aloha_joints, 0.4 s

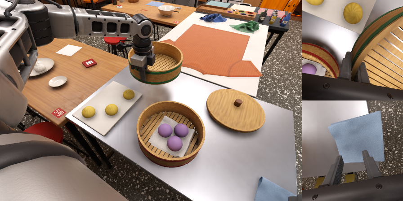R joints 82 71 -107 121 -100 62 53, 344 -261 876, 1 17 -99, -6 -98 -17, 40. L joints 91 52 -105 81 92 -76 -52, 506 326 928, 1 1 -100, 99 15 1, 7. Torso joints 452. Base. Head 32 48. Camera 107 42 1323, 57 35 -74, 53 -85 0
[1.590, 0.904, -1.829, 1.422, 1.608, -1.325, -0.903, 0.06, 1.429, 1.247, -1.871, 2.108, -1.740, 1.082, 0.931, 0.37, 0.452, 0.000, 0.000, 0.000, 0.557, 0.839]

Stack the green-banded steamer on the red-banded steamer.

[1.606, 0.988, -1.829, 1.628, 1.559, -1.324, -0.975, 0.00, 1.430, 1.249, -1.870, 2.110, -1.740, 1.082, 0.932, 0.37, 0.452, 0.000, 0.000, 0.000, 0.555, 0.838]
